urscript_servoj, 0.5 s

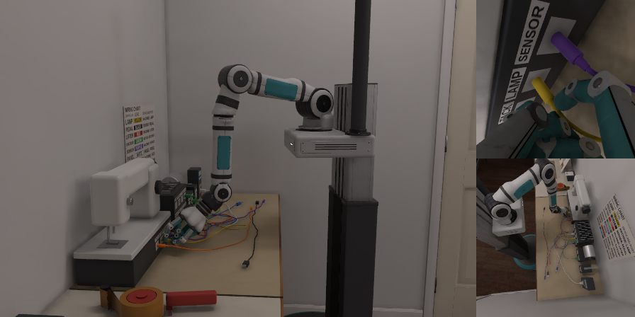R joints -25 69 108 10 -45 -136, 606 217 37, 71 19 -68, -65 55 -53, 25, tips 0 25 112, 11 -4 134, -15 -17 79, -8 11 135, -27 -8 147. Torso joints 814. Base. Camera 384 1657 561, -1 -99 -15, -100 1 0
servoj([-0.4278, 1.2060, 1.8859, 0.1707, -0.7788, -2.3808])
rq_move(214)
set_thumb([0.000, 0.025, 0.112])
set_index([0.011, -0.004, 0.134])
set_middle([-0.015, -0.017, 0.079])
set_ring([-0.008, 0.011, 0.135])
set_little([-0.027, -0.008, 0.147])
set_torso([0.814])
set_base([0.000, 0.000, 0.0000])

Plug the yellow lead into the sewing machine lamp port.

servoj([-0.4412, 1.1275, 1.9766, 0.2227, -0.7887, -2.3820])
rq_move(206)
set_thumb([0.000, 0.028, 0.107])
set_index([0.014, -0.004, 0.136])
set_middle([-0.015, -0.017, 0.081])
set_ring([-0.010, 0.015, 0.138])
set_base([0.000, 0.000, -0.0006])
